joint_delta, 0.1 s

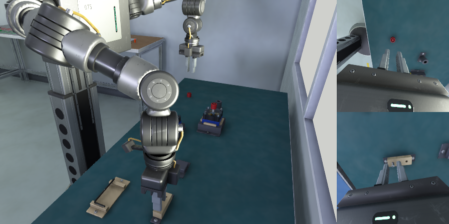R joints 93 28 -126 56 -62 21 -71, 640 -388 49, -1 0 -100, -23 97 0, 22. L joints 112 47 -119 136 -70 1 -97, 388 304 147, 0 0 -100, 100 -3 0, 20. Torso joints 786. Base. Camera 864 -739 515, -44 77 -47, 86 50 1

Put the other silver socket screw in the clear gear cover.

R498499500498502500500500 B500500500
